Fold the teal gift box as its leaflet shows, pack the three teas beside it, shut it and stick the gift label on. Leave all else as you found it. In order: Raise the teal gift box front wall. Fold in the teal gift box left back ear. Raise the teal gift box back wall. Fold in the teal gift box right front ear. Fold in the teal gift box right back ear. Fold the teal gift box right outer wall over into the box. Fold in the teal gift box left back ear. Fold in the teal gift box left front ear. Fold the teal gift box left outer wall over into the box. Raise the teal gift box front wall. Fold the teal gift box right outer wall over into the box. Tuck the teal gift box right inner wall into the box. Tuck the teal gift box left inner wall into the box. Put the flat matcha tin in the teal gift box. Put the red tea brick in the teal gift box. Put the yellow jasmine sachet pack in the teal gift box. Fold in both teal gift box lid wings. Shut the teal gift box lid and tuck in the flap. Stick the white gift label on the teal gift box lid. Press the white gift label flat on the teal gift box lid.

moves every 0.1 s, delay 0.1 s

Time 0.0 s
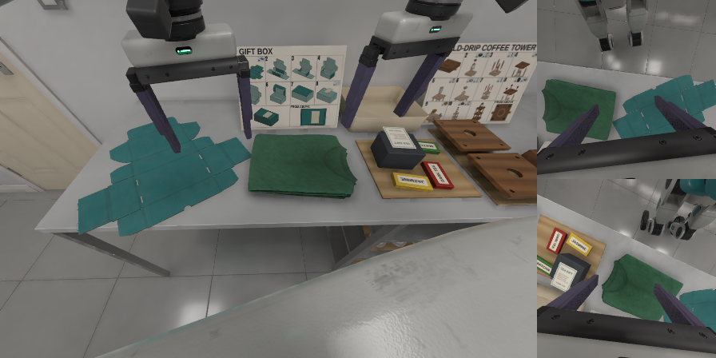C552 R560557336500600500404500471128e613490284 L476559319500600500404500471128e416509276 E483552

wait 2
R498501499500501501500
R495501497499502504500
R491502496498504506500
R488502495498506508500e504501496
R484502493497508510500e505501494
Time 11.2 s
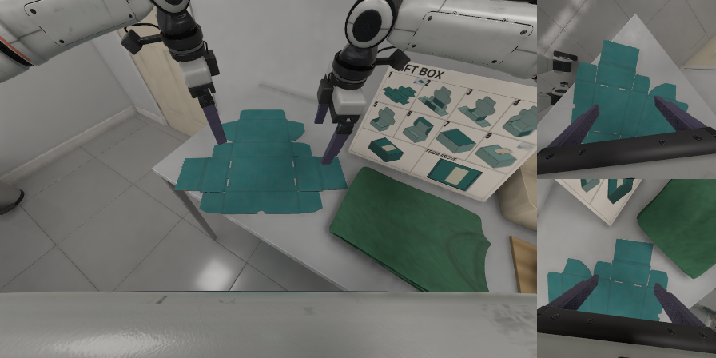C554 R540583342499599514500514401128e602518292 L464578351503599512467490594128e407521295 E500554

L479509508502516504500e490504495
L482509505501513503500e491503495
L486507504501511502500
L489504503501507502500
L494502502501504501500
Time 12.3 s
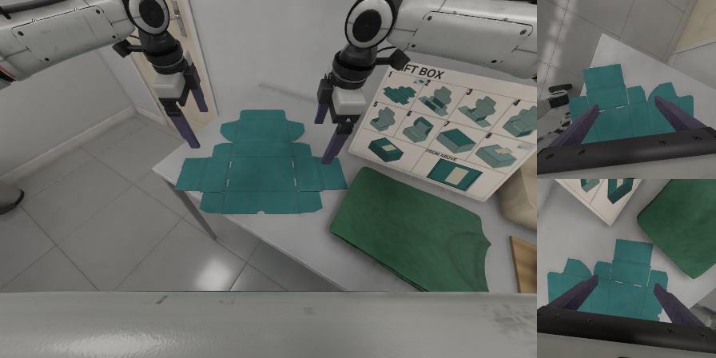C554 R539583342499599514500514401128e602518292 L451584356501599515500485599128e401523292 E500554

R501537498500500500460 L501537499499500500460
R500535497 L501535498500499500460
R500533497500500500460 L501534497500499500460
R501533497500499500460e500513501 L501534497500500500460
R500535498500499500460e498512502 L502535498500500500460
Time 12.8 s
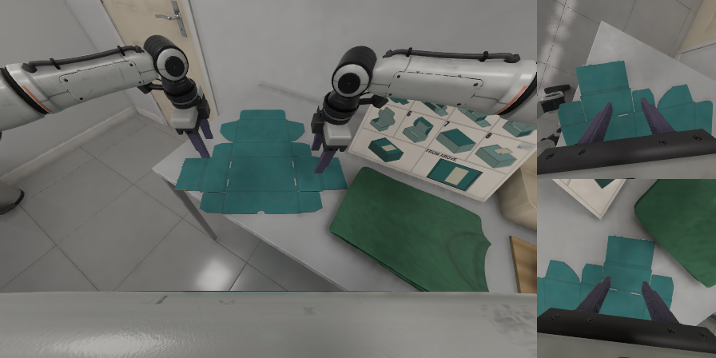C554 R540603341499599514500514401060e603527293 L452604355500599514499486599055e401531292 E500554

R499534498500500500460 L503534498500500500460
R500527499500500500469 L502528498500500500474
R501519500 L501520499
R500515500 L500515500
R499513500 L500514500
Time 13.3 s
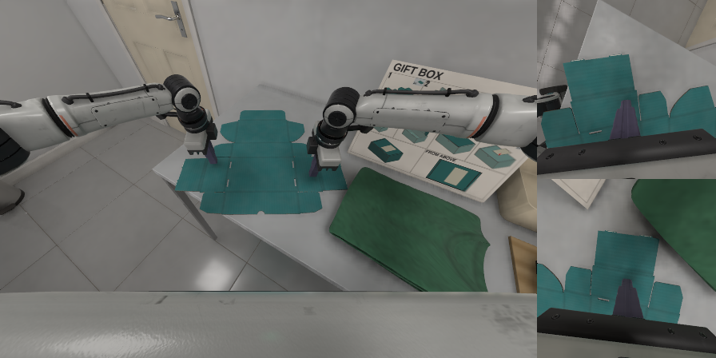C554 R540618340500599513500513401000e602534294 L453620354499599513499487599000e402539292 E500554

R500508500 L500509500
R500505501
hold
hold
R489505491 L489507491
R478505482 L478508482e476496485
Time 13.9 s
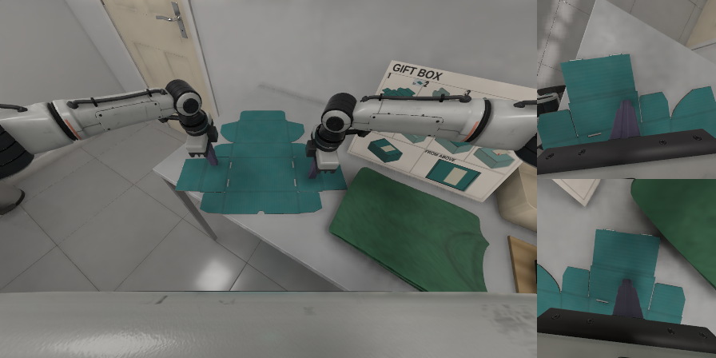C554 R540620340500599514500514401000e601536295 L453621354499599514499486599000e402540293 E500554

R470506476e487502507 L469508476e471497480
R470507477e484501508 L467509476e472500478
R470507477 L468508477
R472507477 L471508478
R482507483 L481508485498500501500
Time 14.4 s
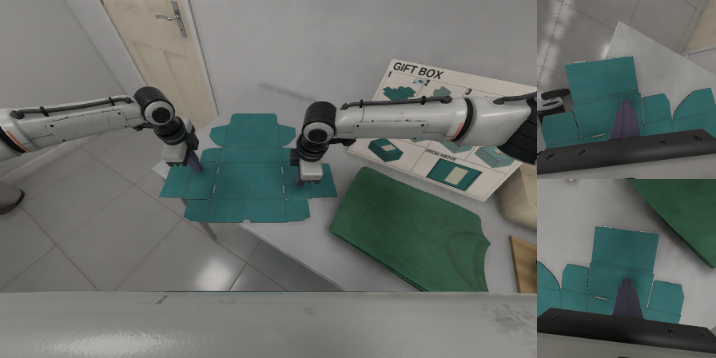C554 R527619331500599515500515401000e594535298 L440620345501599516499484599000e388538283 E500554

R492507492
hold
L496507497
R498503495 L497504497498500500514
R495487486 L504488497497501496507
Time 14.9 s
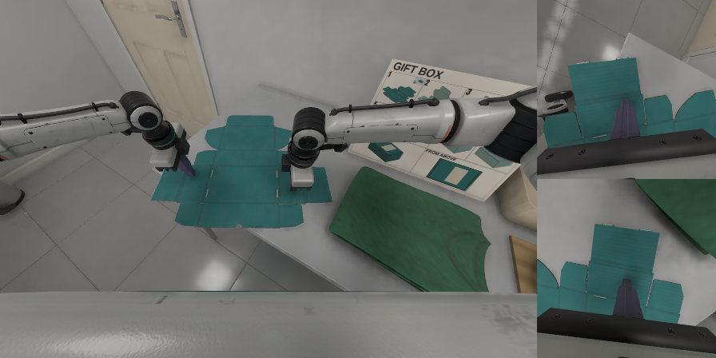C554 R522619327500599515500515401000e592535299 L436620341501599515499485599000e385538279 E500554

R490470476 L514471498497502491509
R478471471501501500500 L526469499496504484500
R465485467e471491511 L533482498495505478512
R458495467503500500500e460494512 L535493501494505475500
R457498468505500500500 L536497501494505475500
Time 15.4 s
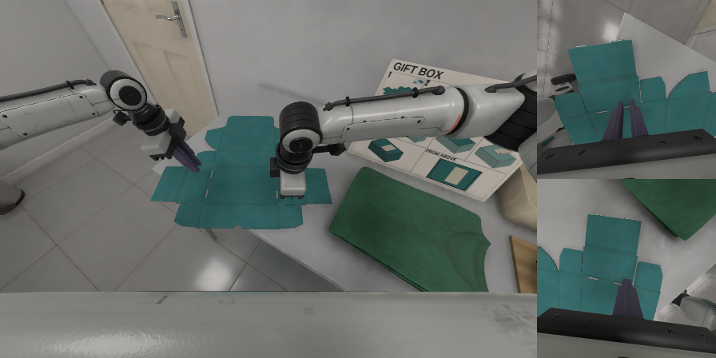C554 R513610314500599515499515401000e586531301 L446611340524597508502491600014e384537277 E500554

R458499469506500500500 L537502501494506475504
R458499470506500500500 L535506502495505475508
R457503469506501500500 L535513501496504479500
R455506471506501501500 L534517501497503484500e515523508
R455514475506500501500e442508491 L522512500498501491500e510513506
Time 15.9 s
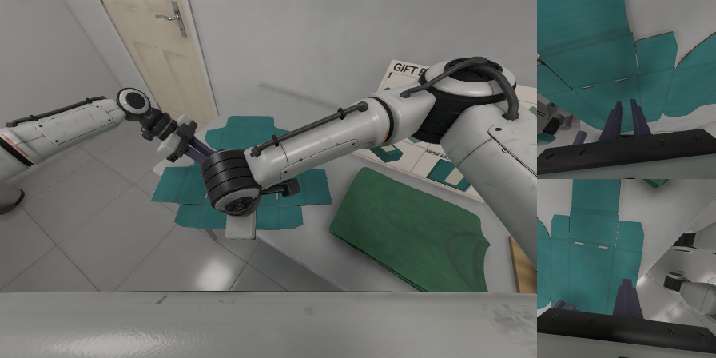C554 R489610296500597526499526403000e558532304 L466613341564576494510499600020e389549280 E500554

R459520480506500500500 L507504500500500497500
R475514488
R492505496501500501500
hold
hold
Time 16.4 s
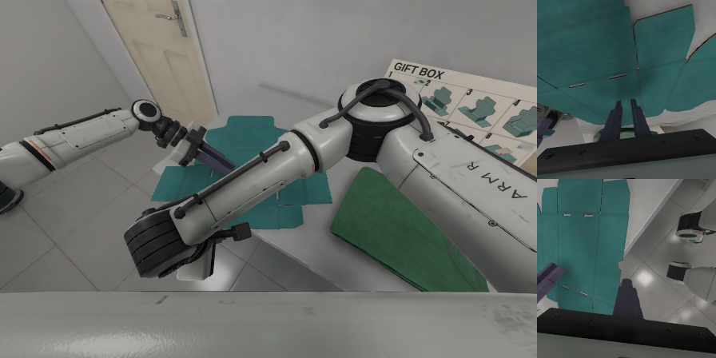C554 R473615288501594534498534406000e536535299 L472615341570571492511500599020e391552281 E500554

hold
R499512502503500500500 L499506500
R498523506506500500500e493517496 L499512499
R498525511508500500500e495528495 L499515498
R499520515508500500500e501530496 L499514499500501500500
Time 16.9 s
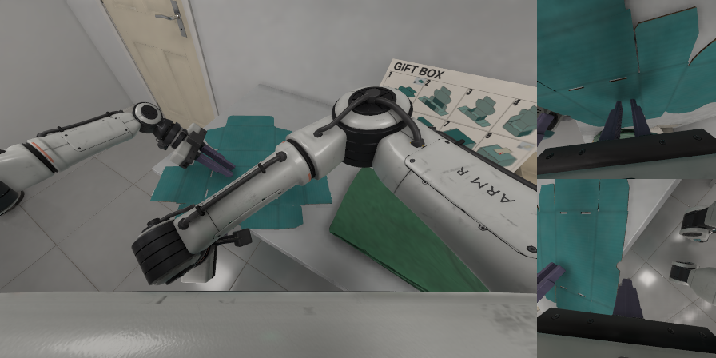C554 R472621289500593538498538408000e535538299 L472618340570571492511500599020e392553281 E500554

R500507512505500500500e503518498 L499512499
R500493508
R500484506
R500479507
R500476512
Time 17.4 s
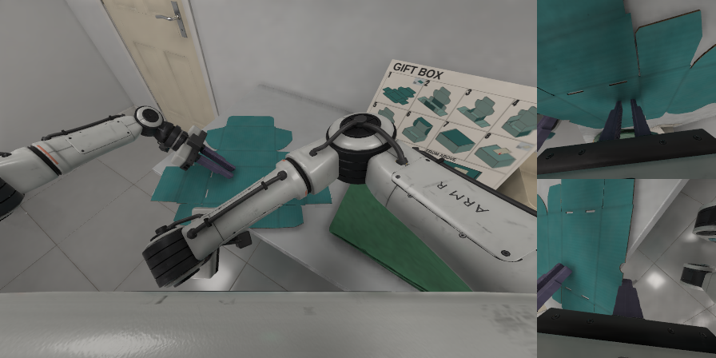C554 R472622294500590545498545411000e535545299 L472619341571570492512499599020e392554282 E500554

R500474518
R500475525
R500478529
R500482530499500500500
R500487529497500500500
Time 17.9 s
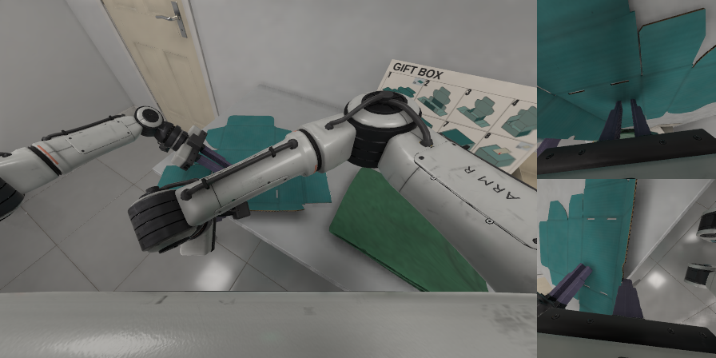C554 R472609302500590544498544410000e539538301 L472619341571570492512499599020e392554282 E500554

R500494530497500500500
R500501532498500500500
R501508531498500500500
R501513527e505503501
R501517522498500500500e502505500
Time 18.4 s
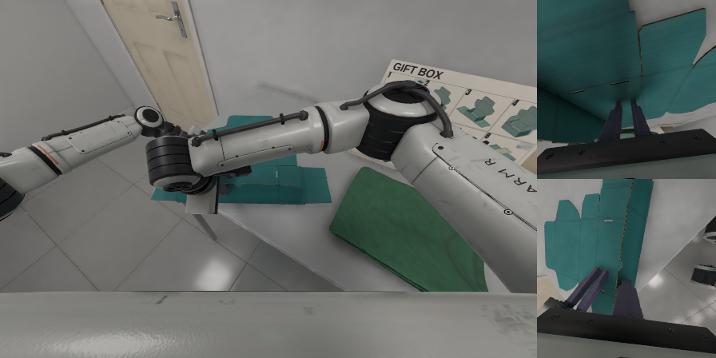C554 R472607317500592539498539408000e544537302 L472619341571570492512499599020e392554282 E500554

R500519517497500500500e503506500
R501519512494500501500e502509500
R501518508490500500500
R501520507486500500500
R500522506484500500500
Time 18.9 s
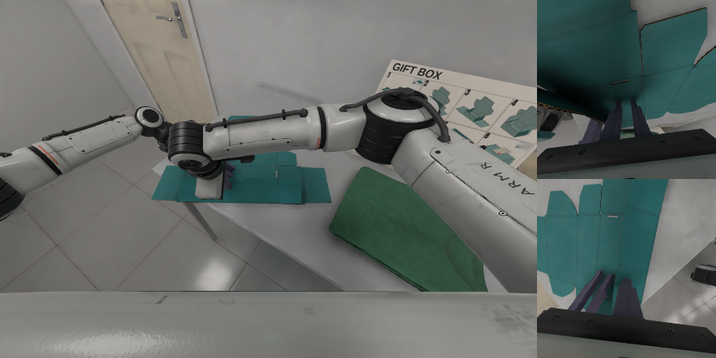C554 R472612325500595532498532405000e545540303 L472619341571570492512499599020e392554282 E500554

R500524505484501500500
R500526504487501500500
R500525503492500501500
hold
hold
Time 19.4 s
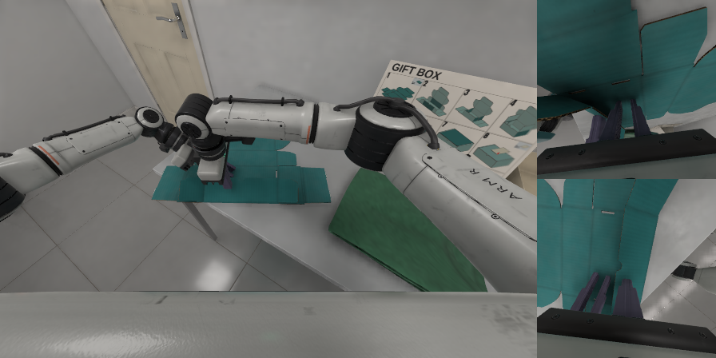C554 R472614326500599511498510401000e543542302 L471619342571570493512499599020e392554283 E500554

R500520501
hold
hold
hold
hold
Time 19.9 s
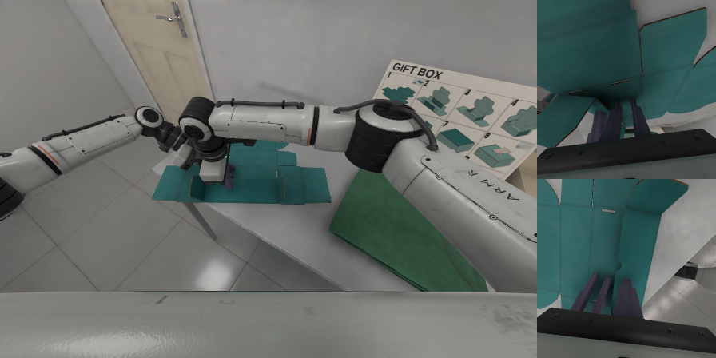C554 R472616327499599511498511401000e543543302 L472619341571570492512499599020e392554282 E500554

hold
R500512498498501500500
R500501496504501500500
R500487492510500500500
R500476486510500500500
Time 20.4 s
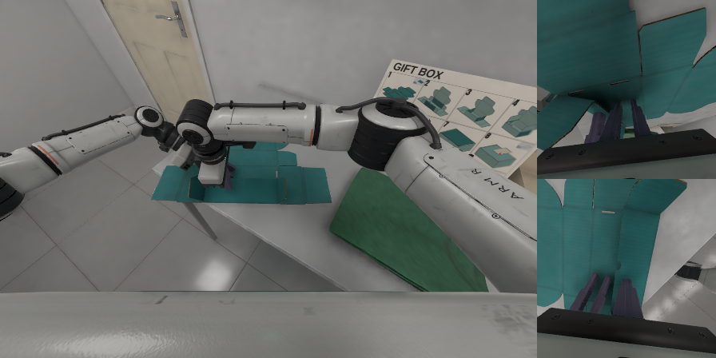C554 R472614325500599517498517401000e544542302 L472619341572569492512499599020e392554281 E500554

R501472482506500500500
R501473479500500500500e503481502
R503474477494500500540e503485501
R517475479489500500500
R532480484486500500540
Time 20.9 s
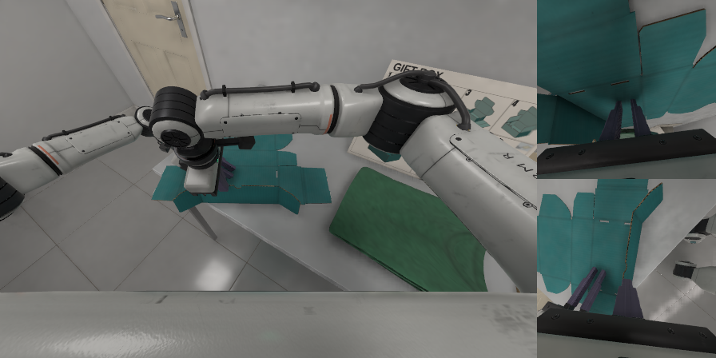C554 R474600314499598520498520402000e547536303 L472620341571570492512499599020e392555281 E500554

R535490492488500500540
R530498497491500499540
R527501499493500499540
R525501500494500500526
R515501501496500500500
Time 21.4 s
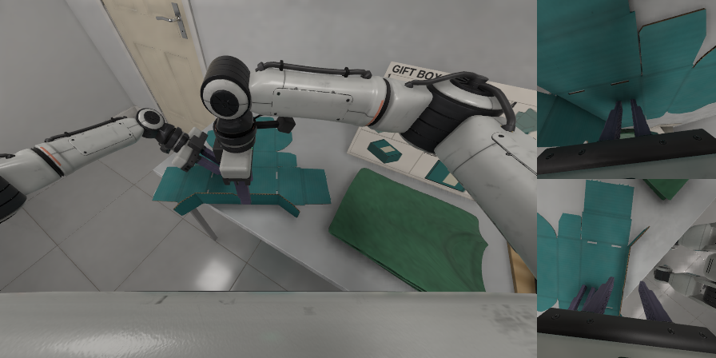C554 R491596311499600502498502400064e563536305 L472620341572569492512499599020e392555282 E500554

hold
R500501501
hold
R500501501
hold
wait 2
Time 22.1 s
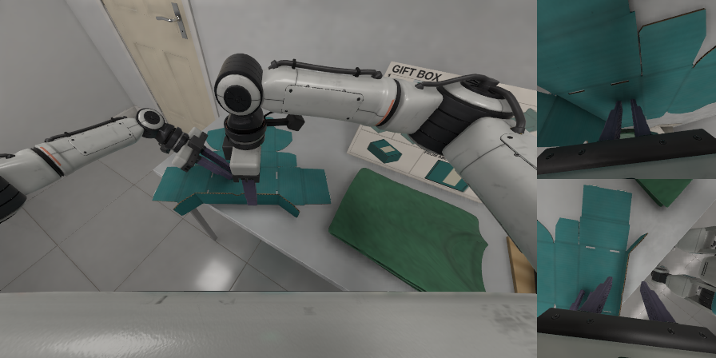C554 R493596311499600500498500400064e567537304 L472620341572569492512499599020e392555282 E500554

hold
R499501501
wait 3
R499521506
R499539510
R500537509
R501526505500500500460
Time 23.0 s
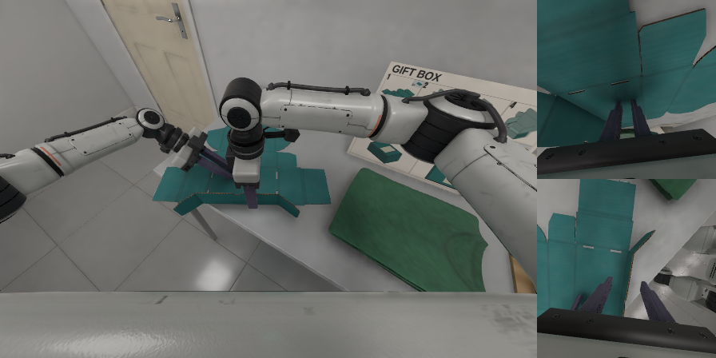C554 R493607313500600500498500400064e566541304 L472620341572569492512499599020e392555282 E500554

R501514503500500500460
R500505501500500500460
hold
R500501501500500500460
R500500501500500500460
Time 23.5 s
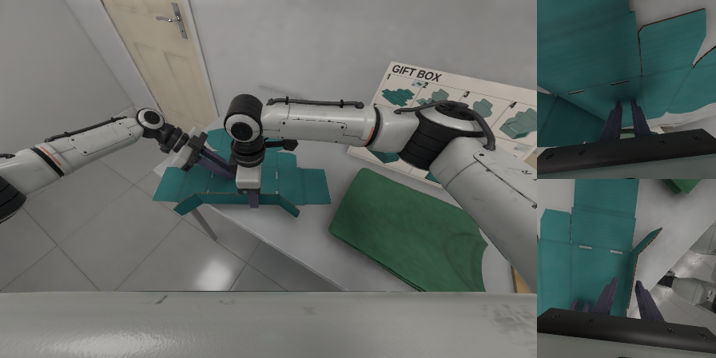C554 R493612314500600500498500400030e566545303 L472620341572569492512499599020e392555282 E500554

hold
hold
L497508498499499502522
L490489502496497503500
L482467507493493503540
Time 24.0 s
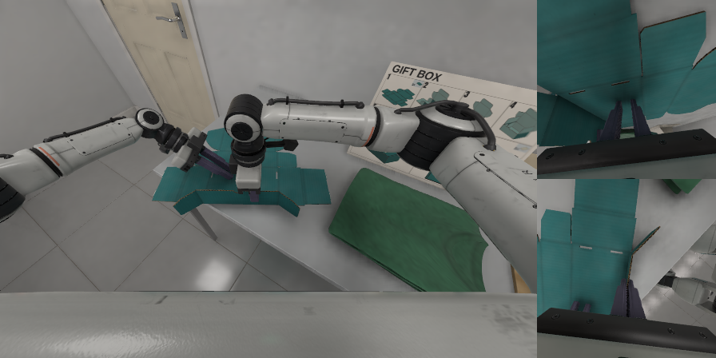C554 R493612314500600500498500400002e567545303 L471620341571570492511501599020e392555281 E500554

R501498500500500504500 L477453514488486501540
R502496500500500508500 L474456518483480501540e494476501
R503496500500500510500 L473460521481477502535
R504496499500500509500 L470463520480477502500
R504496499500500509500 L462471517480478501500
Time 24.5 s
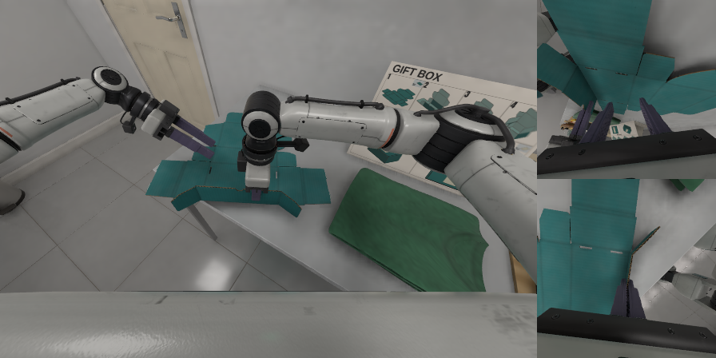C554 R494610314489599500498500400002e574546302 L457597349571570496477528593060e388544281 E500554

R503496500499500510500 L454481514482479501500
R502499500 L449495511486484501500
R500502499500501504500 L450509509491490501500e506498506
L463533505496495501500e508508507
L479547502
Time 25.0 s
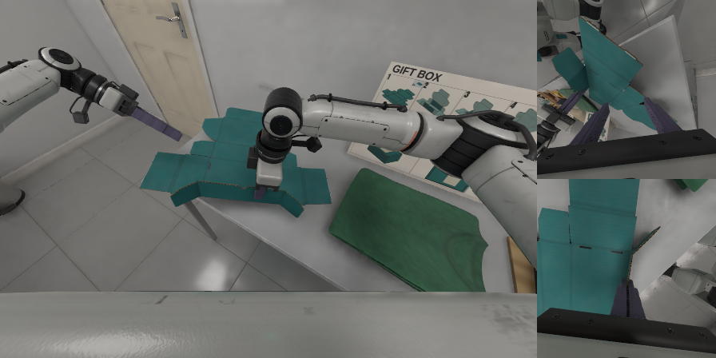C554 R496608314480598500498500400002e582547300 L432593356571570499452550572080e389539283 E500554

L491536500
L498513500
hold
hold
L523506500
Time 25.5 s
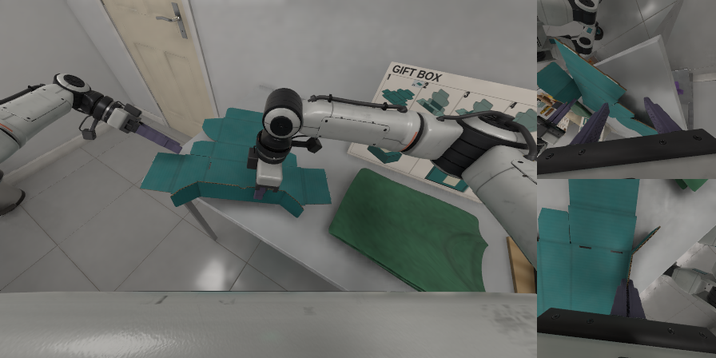C554 R496608314480598500498500400002e582547300 L429605355571571499451550572080e392545284 E500554

L546511499
L555512498e500505499
L554511499e505504504
L553511500e510505508
R498501500 L551512499
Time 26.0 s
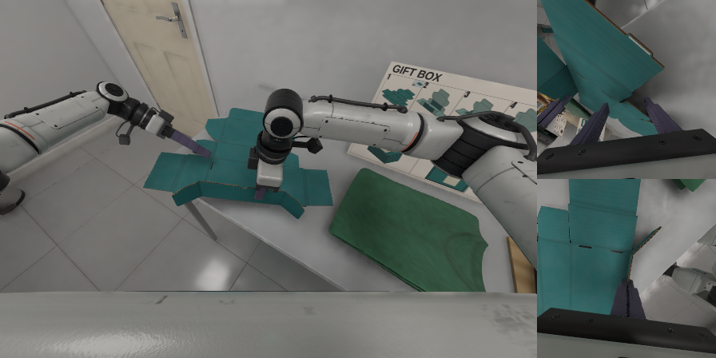C554 R496608313480598500496499400002e582548300 L453610355570571499451549572081e393547284 E500554

L530510500
L508507502501501500503
L500504505508508498500
R498502500500498500500 L502503507516516497494
R497504500500498497500 L503506507521519494500
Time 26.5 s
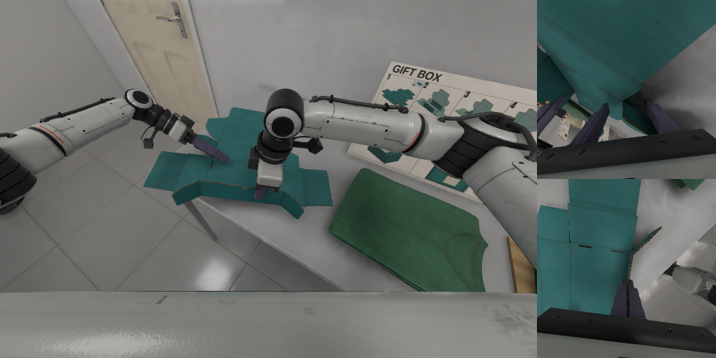C554 R496608313480598500496499400002e582548300 L464614356571570499458544580080e397550287 E500554

R496506500500499494500 L503508505523520490482
R494507499500498491500 L502510502524520487500
R493505500501497491500 L504513499524519487486
R493504501501496493500 L506512496524517490500
R494502502501496495500 L507508493523515493487
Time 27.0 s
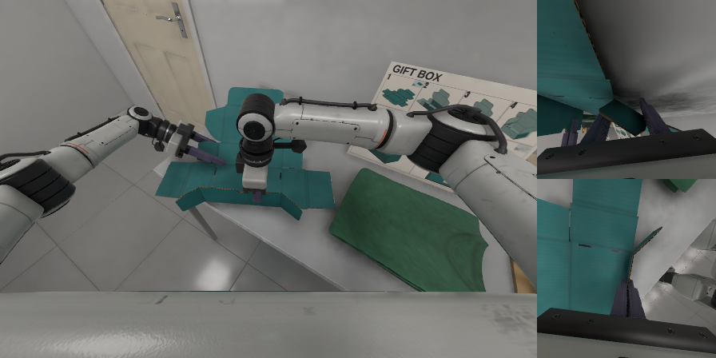C554 R495612313496600499495499400003e572546302 L464619359584554499496509600059e405560288 E500554

R496501502 L505505492513509496500
L502505493503503500488
R497501502 L501506491499500502500e488500494
L500506492498499502490e488499493
L500506491498499501490e490500494
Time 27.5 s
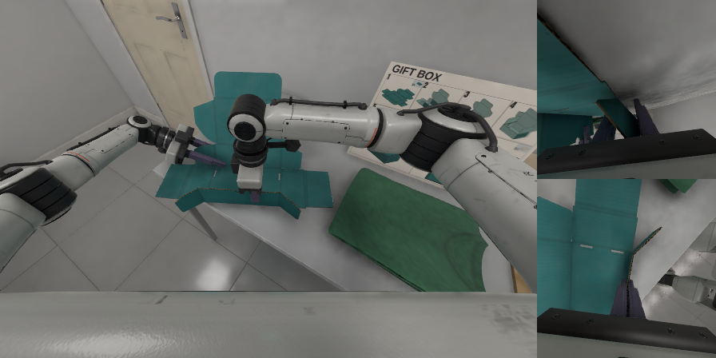C554 R494612314499600499495499400002e568546303 L464619355587549499505494600028e403563286 E500554

L500506492498499501490e491501493
L501506491497499502490
L501506492497499502492
L502506491498499501492
L501506494498499501500
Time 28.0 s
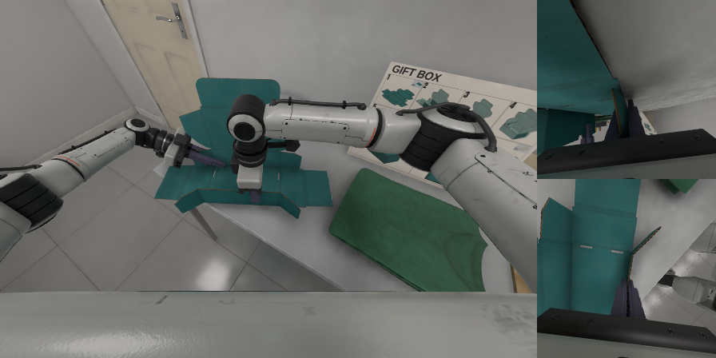C554 R494612314499600499496499400002e567546303 L464620352587549499502498600008e399563283 E500554

L501506495498500501495
hold
L502506498
R497501500500498499540
R497501500500498499540
R497501500500498499540
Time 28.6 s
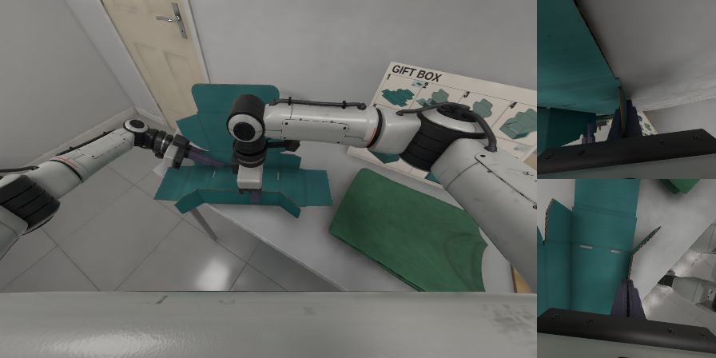C554 R494612314499600499496499400002e567546303 L463620351587549498503499600003e398563282 E500554

R497501500500498499540
R499501501500499499540
R501501501500500500532
hold
R500500500
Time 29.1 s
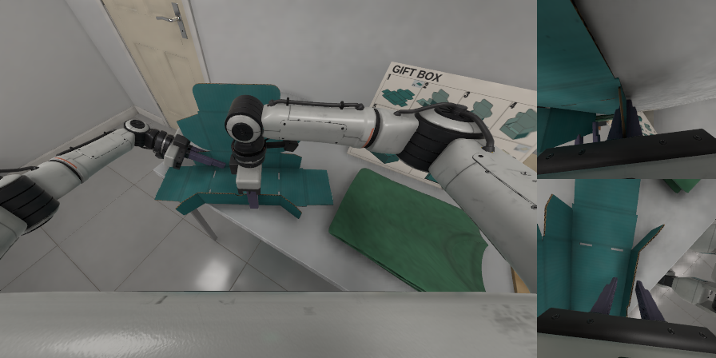C554 R493612314499600499497499400042e567546303 L464620351587549498502500600003e398563282 E500554

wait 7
R500501500
hold
hold
hold
R504477499e505486502
R509457496500500503500e516478502
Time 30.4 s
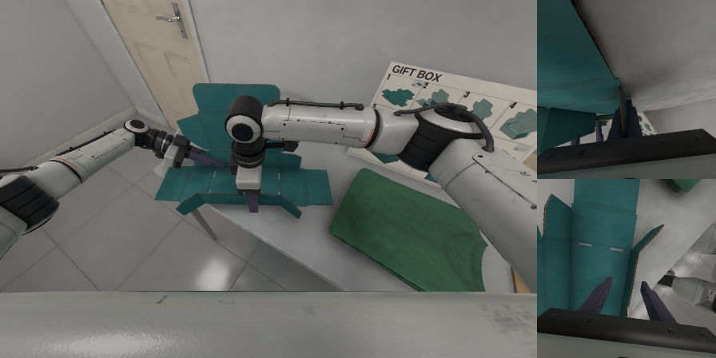C554 R493612313499600500498500400066e567546303 L464620351587549498502500600003e398563282 E500554

R519460486500500510500
R529476476500500517500
R535489468500500520500
R537499462500501520500
R538505459499501520500
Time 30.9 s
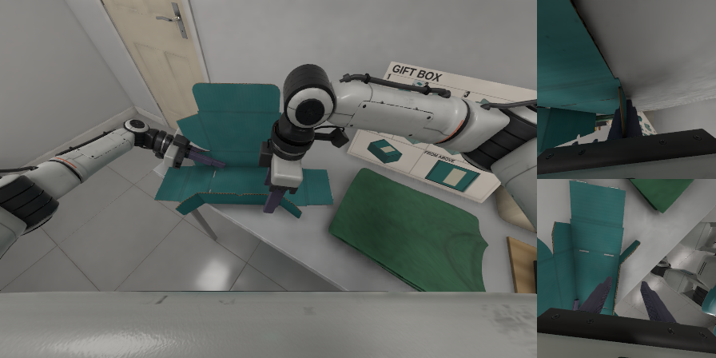C554 R505596304477597501497501400066e593543297 L464620351587549498502500600003e398563282 E500554

R538509461499500520500
R534521470499500519500
R528535480499500516500
R517545491500500509500e523510451
R507548502
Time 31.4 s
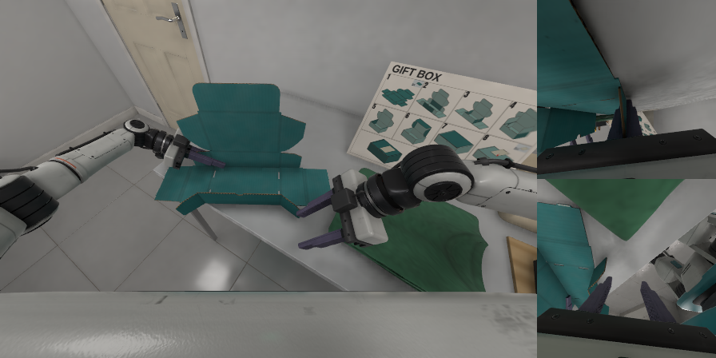C554 R524606286444583501496499400066e631550260 L464620351587549498502500600003e398563282 E500554

R499531522
R496510538
R500500538
R505499531
R503500527500500500500
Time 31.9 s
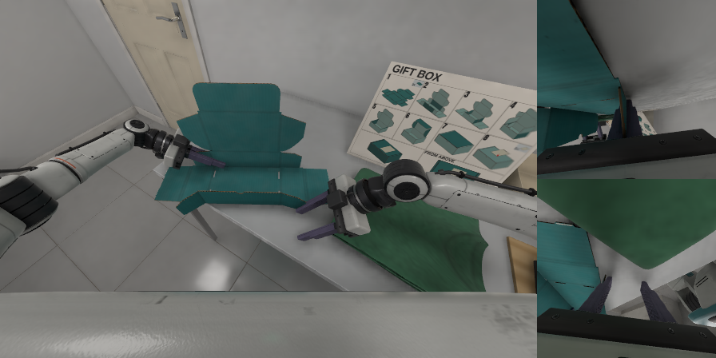C554 R525619298442582501496499400066e628556261 L464620351587549499502500600003e398563282 E500554

R499500526
R492500526
R487500525
R480501521
R474502516
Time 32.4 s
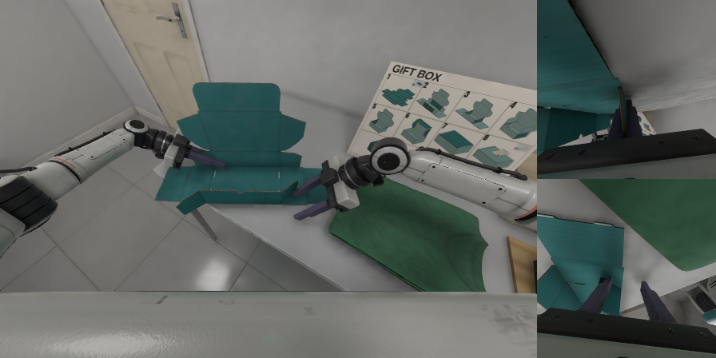C554 R523619312442582501497499400066e622559269 L464620351587549499501500600003e398563282 E500554

R471501508
R470499501
R472497496e484502515
R477496494500500500478
R486498495
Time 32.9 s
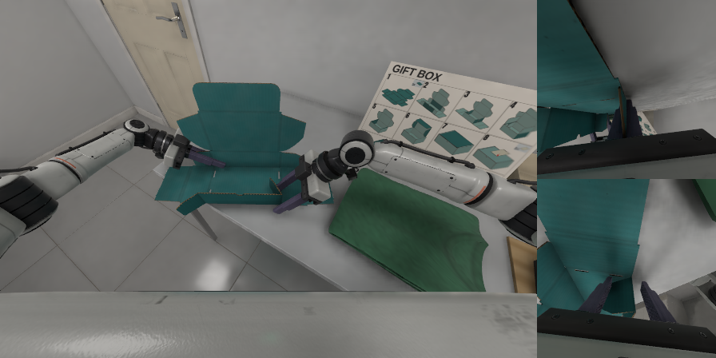C554 R508618316442582501496499400066e611563279 L464620351587549498502500600003e398563282 E500554

R495499498500500501460
R500499499500500500460
R500500499500500500460
R500500499500500500490
R500500499500500500474
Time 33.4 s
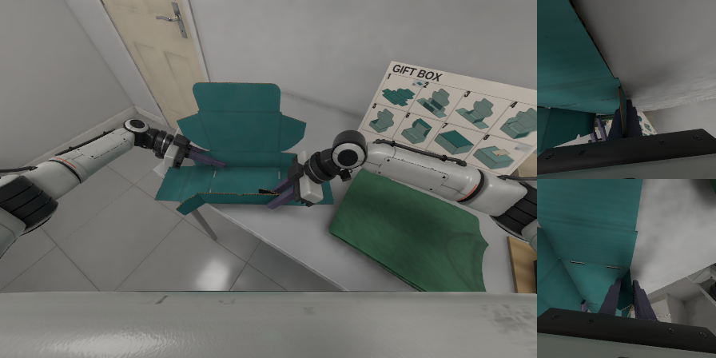C554 R504617314442582502496499400026e609563281 L464619351587549498502500600003e398563282 E500554

hold
hold
hold
R500500500500500500540
R500500499499499500540
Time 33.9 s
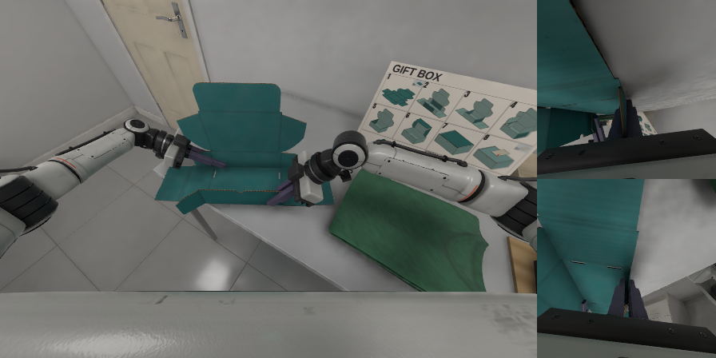C554 R504617314442582502496500400007e609563281 L464619351587549498502500600003e398563282 E500554

R500500499499499500540
R500500499500499500540
R500500500500499500540
R499500500499499500527
hold
